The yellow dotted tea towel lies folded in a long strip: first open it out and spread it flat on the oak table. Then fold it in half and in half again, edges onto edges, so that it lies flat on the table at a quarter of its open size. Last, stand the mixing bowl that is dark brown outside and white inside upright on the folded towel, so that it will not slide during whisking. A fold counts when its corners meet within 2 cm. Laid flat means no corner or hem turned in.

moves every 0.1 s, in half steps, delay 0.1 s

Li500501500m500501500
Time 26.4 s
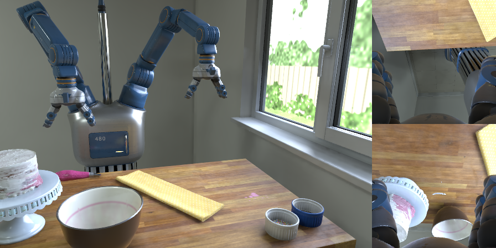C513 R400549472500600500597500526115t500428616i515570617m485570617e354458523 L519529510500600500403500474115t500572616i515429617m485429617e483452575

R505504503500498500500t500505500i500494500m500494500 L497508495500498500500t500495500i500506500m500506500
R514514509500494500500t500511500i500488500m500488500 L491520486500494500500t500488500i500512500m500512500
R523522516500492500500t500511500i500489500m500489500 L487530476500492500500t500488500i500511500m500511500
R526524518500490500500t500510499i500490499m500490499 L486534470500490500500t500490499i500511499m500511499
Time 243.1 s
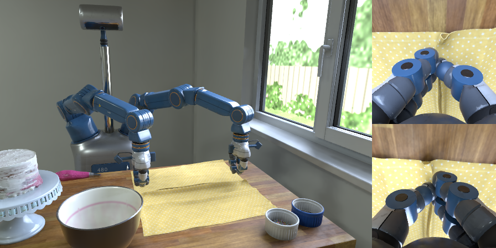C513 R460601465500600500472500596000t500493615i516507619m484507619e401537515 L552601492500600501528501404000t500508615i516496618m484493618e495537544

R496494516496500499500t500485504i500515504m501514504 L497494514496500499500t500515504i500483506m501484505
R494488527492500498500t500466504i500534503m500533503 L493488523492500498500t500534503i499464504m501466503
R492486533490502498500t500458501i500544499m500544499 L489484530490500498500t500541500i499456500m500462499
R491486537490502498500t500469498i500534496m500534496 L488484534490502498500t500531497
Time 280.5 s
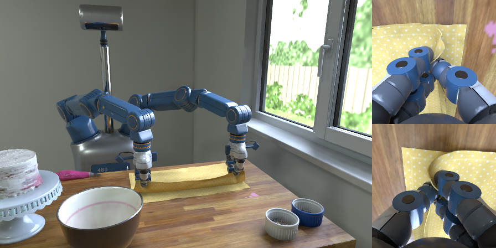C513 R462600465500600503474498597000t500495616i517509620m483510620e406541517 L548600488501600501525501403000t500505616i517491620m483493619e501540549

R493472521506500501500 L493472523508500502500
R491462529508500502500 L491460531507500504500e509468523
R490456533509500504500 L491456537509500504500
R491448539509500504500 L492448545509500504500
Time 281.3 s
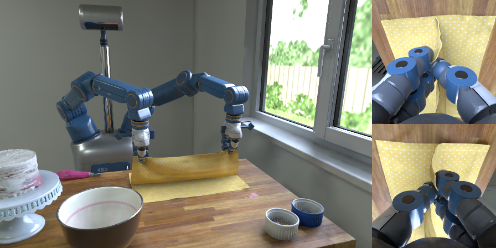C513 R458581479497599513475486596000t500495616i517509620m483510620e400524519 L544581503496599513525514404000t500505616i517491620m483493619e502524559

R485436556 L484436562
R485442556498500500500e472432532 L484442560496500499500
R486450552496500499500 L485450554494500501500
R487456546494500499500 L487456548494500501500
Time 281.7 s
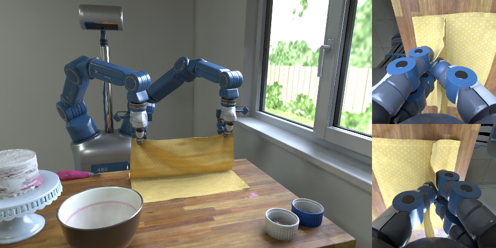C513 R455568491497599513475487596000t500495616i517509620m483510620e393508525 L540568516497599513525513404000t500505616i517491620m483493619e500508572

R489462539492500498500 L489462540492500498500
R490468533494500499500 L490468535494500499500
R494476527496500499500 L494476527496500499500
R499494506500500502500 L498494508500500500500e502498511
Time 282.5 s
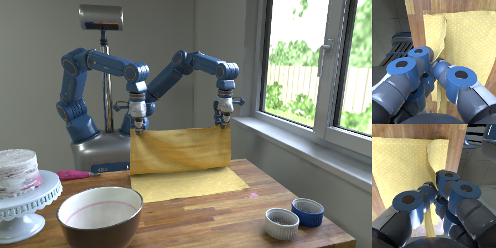C513 R453563496497599511475488596000t500495616i517509620m483510620e388500530 L539563522497599511526512404000t500505616i517491620m483493619e497500581

R510532465508500502500 L508532465508500502500
R511540460508500502500 L511540460508500502500
R512546456506500501500 L512546456508500502500
R513552454 L511552453
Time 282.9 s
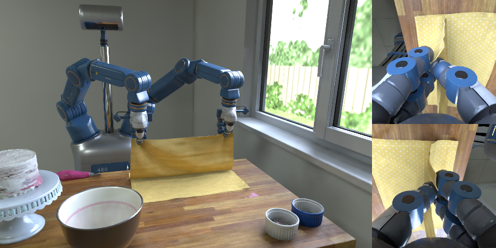C513 R456571488496598517475482595000t500495616i517509620m483510620e394511524 L541571513495598517526518405000t500505616i517491620m483493619e500510570

R513556454 L511554453
R513556454496500499500 L512556456496500499500
R510556455492500498500 L512556456492502498500
R509552461490500498500 L511552460490500498500
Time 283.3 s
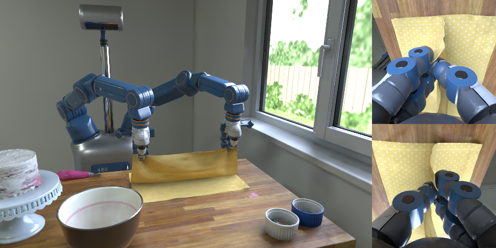C513 R459583477496599517475483595000t500495616i517509620m483510620e402526519 L544583503495598517525518405000t500505616i517491620m483493619e502523558

R510548465491500496500 L509548463490500498500
R510542467489500495500 L507542469491500496500
R507538471491500496500 L506538473491500496500
R505532477491500496500 L505532477492500498500
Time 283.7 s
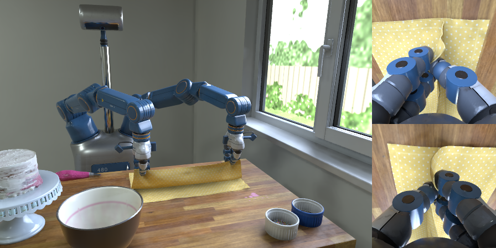C513 R461593469498600510474490596000t500495616i517509620m483510620e405535518 L546593495497599510526511404000t500505616i517491620m483493619e502533553

R506528481492500498500 L507530479494500499500
R506524485494500499500 L506524483494500499500
R505520489494500499500 L503518488
R502508492 L501508494498500500500
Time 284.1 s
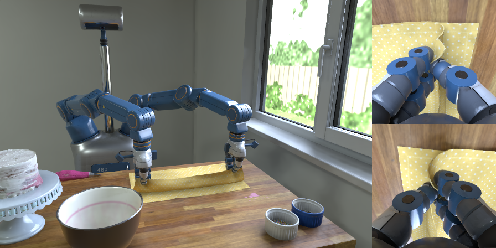C513 R462600465500600505474495597000t500495616i517509620m483510620e407541517 L547600491498600506526506404000t500505616i517491620m483493619e501539550

hold
hold
L500500502
hold
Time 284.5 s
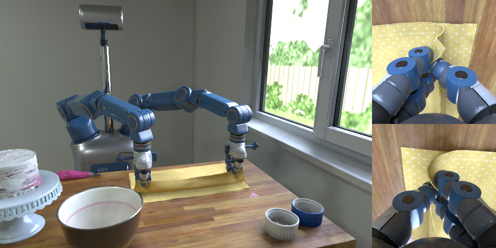C513 R462600465500600504474497597000t500495616i517509620m483510620e407542517 L547600490498600506526506404000t500505616i517491620m483493619e501541549

hold
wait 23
R499502498 L501502494497500497500
R499506496499500498500 L503506488495500497500
R501510494497500497500 L506508485495500497500
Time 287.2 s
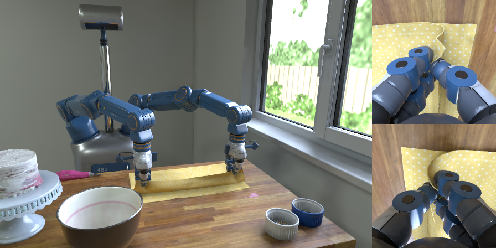C513 R462600464500600504474497597000t500495616i517509620m483510620e407543517 L547600490499600505526505403000t500505616i517491620m483493619e501540549

R502510490496500499500 L506512481493500494500
R501516488496500499500 L507516479491500494500
R503518488495500497500 L507518479491500494500
R500518490495500497500 L505516481491500494500
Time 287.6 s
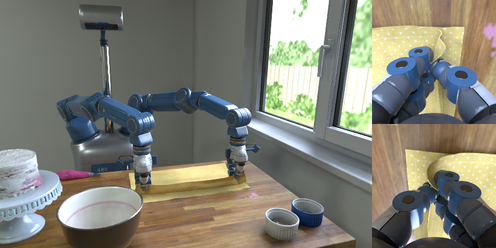C513 R462603462502600501474499597000t500495616i517509620m483510620e407544517 L549603486502600499526499403000t500505616i517491620m483493619e501543548

R500516490494500499500 L504516484493500496500
R502512492 L504514491495500497500
R503510495496500499500 L504510493495500497500
R500506498 L501504496
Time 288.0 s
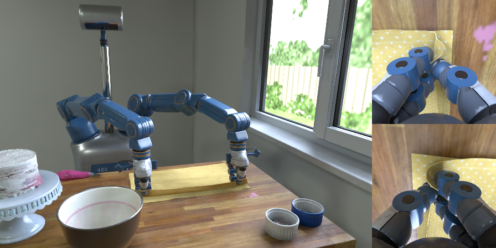C513 R463607460503600498474503597000t500495616i517509620m483510620e407546516 L549607482506600494526493404000t500505616i517491620m483493619e501544547

hold
hold
hold
hold
hold
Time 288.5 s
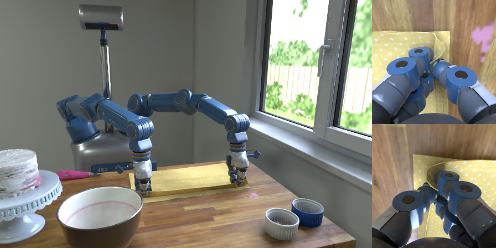C513 R463608460503600496474504597000t500495616i517509620m483510620e406545516 L550608482507600493526491404000t500505616i517491620m483493619e501544548

L500498500
hold
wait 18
R500498498t500505497 L500498498m502502499
R501498494499500498500t500498499i498501500m502500499 L501498496t500502500i499499500m502497501
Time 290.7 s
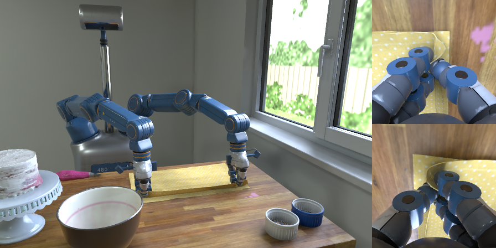C513 R463608460503600496474504597000t500495616i517509620m483510620e406545516 L550608482506600493526491404000t500505616i517491620m483493619e501544548

R502500492t500487501i498508499m502509499 L501500494499500498500t500513502i499492499m502491500
R502498492497500497500t500482500i498516499m502515499 L502500492497500497500t500521500i499485499m502482499
R502498492495500497500t500481500i499517498m502516497 L502498490495500497500t500520499i499484498m502482497
R503496488495500495500t500486499m501513498 L503498488495500497500t500513499m501488498
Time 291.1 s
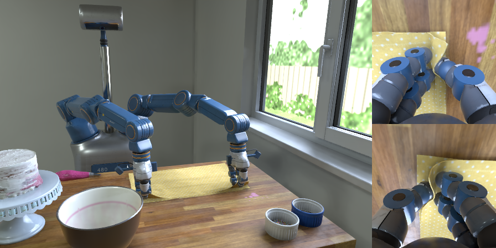C513 R463608458505600495474506596004t500486617i515513619m484513619e407546516 L550608480508599492526490404004t500514617i516487619m484489619e500545547

R503500486495500495500t500492499i500507499 L503498486495500495500t500506499m500492499
R504500482493500494500 L502500482495500495500
R505498481491500494500 L505498481493500494500
R505498481492500492500 L505498481492500492500
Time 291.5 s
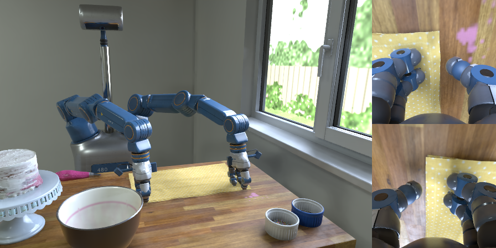C513 R464608455509599491475511596028t500473616i515525617m485524617e406546516 L551608477511599488525486404028t500527616i515475618m485476617e499546546

R505498481493500494500 L505496481492500492500
R505494481493500494500 L505494481491500494500
R506492485495500495500 L504492484493500494500
R502486490497500497500 L502486492
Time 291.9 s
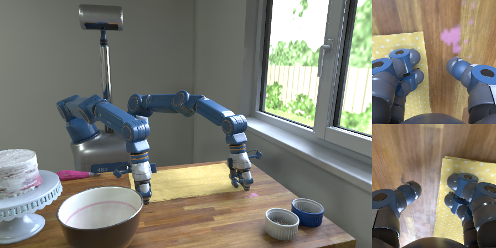C513 R465607451513598485475518595030t500473616i515525617m485525618e405546515 L552607473516597482524479405030t500527616i515474618m485475617e499545545

R500476500499500498500 L500474500
R499464506 L499466506e505478515
R495460513 L497460514
R494462519 L495460519
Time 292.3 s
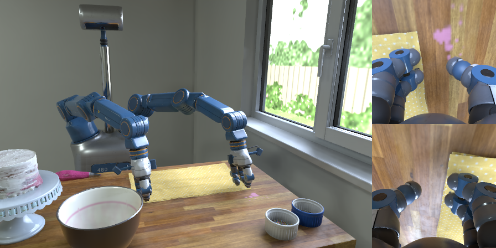C513 R465602450515597484476520595030t500473616i515525617m485525618e404543515 L552602472518597481524477406030t500527616i515474618m485475617e499542546

R494474515 L495474513
hold
L500500500
hold
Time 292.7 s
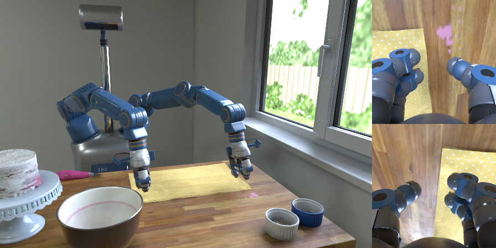C513 R464597453515597484476520595030t500473616i515525617m485525618e401535515 L551597474518597481524477406030t500527616i515474618m485475617e500536550

R501498504t500497500i500503500m500503500 L499498504t500503500i500498500m500497500
R500498516502500499500t500492500i500509500m500509500 L493498513503500497500t500508500i500492500m500491500
R501500529507500497500t500487500i500514500m500514500 L487500522507500496500t500513500i500487500m500486500
R501500539509500496500t500483500i500518500m500517500 L481500528512500494500t500517500i500483500m500483500
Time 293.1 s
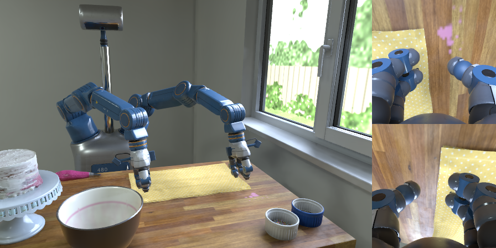C513 R464597454516598485476519595035t500470616i515528617m485528618e401533515 L551597475518597482524477405035t500530616i515472618m485473617e501534551

R500500545512500494500t500481500i500519500m500519500 L478502532514500493500t500519500i500481500m500481500e479454501
R499500549514498495500i500515500m500515500 L477502538516498493500t500515500i500485500m500485500e463446491
R500502553514498493500 L476500540516498493500i500490499e456448488
R501502558514500493500 L475500544518498492500e452452485
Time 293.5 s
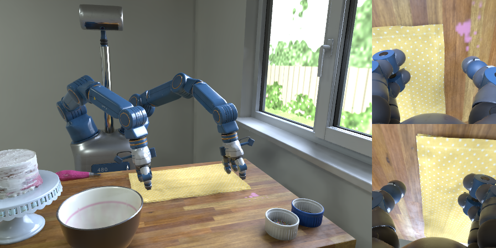C513 R465598463519598493476512596073t500451616i515547618m485547618e396527515 L546598482523597491523486404072t500549616i515454618m485454618e497524552

R500502562516500493500 L473502545518498492500e450458484
R500502560516498493500 L474502543518498492500e451466482
R499506555514498493500 L476506542516498491500e451474480
R501510548512498494500 L479510536514498493500e456482479
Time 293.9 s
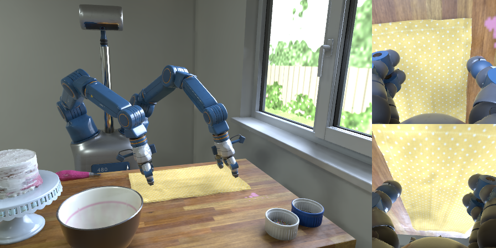C513 R465598476524597504476502597081t500448616i515551618m485551618e391521515 L541598491529596504524497403081t500553616i515449617m485449617e486515548

R501516541511498496500 L481514530514498495500e463492481
R501520533509500496500 L484520525511498496500e472500481
R500524525507500497500 L490524518507500496500e479504483
R500524516505500497500 L493526513505500497500e483508484
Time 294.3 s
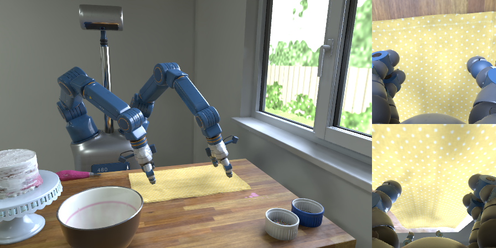C513 R465602485528595512475496597081t500448616i515551618m485551618e389519515 L537602498533594513525505403081t500553616i515449617m485449617e478512544

R501522513 L496522509504500499500e489510485
R501514506 L497512503
L498504501
L500500502
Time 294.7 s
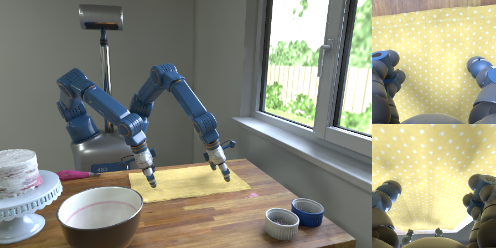C513 R465606487529595514475494597081t500448616i515551618m485551618e389521514 L536606500534593516525507404082t500553616i515449617m485449617e475514542

hold
R500500500 L500500500
R500508500 L500508500
R500516502 L500516502498500500500
R500516502 L500518502
